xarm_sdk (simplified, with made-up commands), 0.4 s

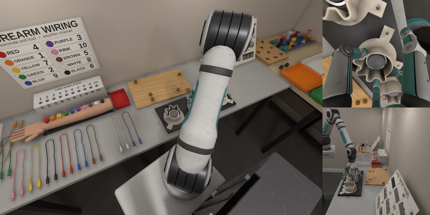R 341 -397 61, 0 2 -100, 0 100 2, 73, tips 0 -43 146, 89 -29 145, 26 37 146, -26 37 146, -89 -29 146. Base. Head -37 54. Camera 0 140 816, 47 -36 -81, -60 -80 0
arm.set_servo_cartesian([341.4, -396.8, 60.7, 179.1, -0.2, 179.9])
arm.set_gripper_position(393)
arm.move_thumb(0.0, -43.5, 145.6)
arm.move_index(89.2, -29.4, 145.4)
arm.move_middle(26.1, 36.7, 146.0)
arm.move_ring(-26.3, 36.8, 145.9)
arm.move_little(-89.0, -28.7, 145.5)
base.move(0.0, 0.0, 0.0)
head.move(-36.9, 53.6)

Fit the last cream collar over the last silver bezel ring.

arm.set_servo_cartesian([341.0, -396.7, 50.4, 179.1, -0.2, 179.9])
arm.set_gripper_position(314)
arm.move_thumb(0.0, -17.1, 135.9)
arm.move_index(89.8, -29.3, 145.2)
arm.move_middle(10.4, 16.5, 138.0)
arm.move_ring(-10.5, 16.6, 137.9)
arm.move_little(-89.3, -28.8, 145.4)
base.move(0.0, 0.1, 0.0)
head.move(-36.7, 53.5)
